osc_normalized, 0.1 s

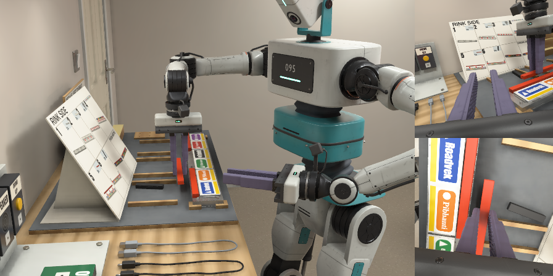R 483 -56 60, 0 0 -100, 94 -35 0, 16. L 465 213 130, 70 -72 0, -72 -70 0, 24. Base. Camera 972 1128 531, -42 -86 -28, -90 44 -1

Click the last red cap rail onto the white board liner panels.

[0.000, -0.002, 0.006, 0.000, 0.000, 0.000, 1.00, 0.000, 0.000, 0.000, 0.000, 0.000, 0.000, 0.63, 0.000, 0.000, 0.000]
